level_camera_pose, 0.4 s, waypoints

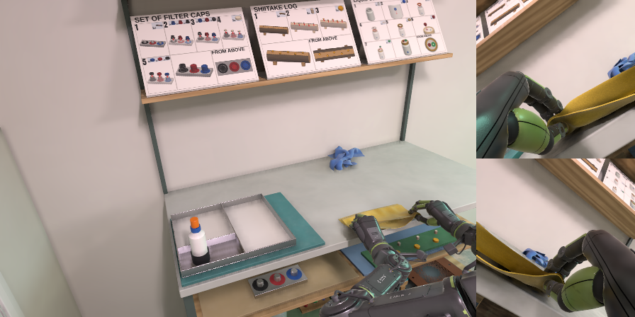R 568 671 895, -30 55 78, -21 -83 51, 0, tips 18 43 123, 24 56 126, 7 54 124, -10 42 57, -22 41 52. L 358 672 849, -11 55 83, 7 83 -55, 0, tips 17 -42 123, 23 -58 126, 6 -54 124, -10 -43 57, -22 -42 52. Base. Camera 699, -4 41 91, 100 9 0
R642668474470555578479417551000t500500500i500500500m500500500r500500500l500500500 L590668462489555583507583445000t500500500i500500500m500500500r500500500l500500500 B500500500

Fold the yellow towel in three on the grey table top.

R642667473469553579480415549030t497483502i499511499m499514501r500498508l501498507 L590666462489553584507585447030t498516502i502491500m501486500r500502508l501503508
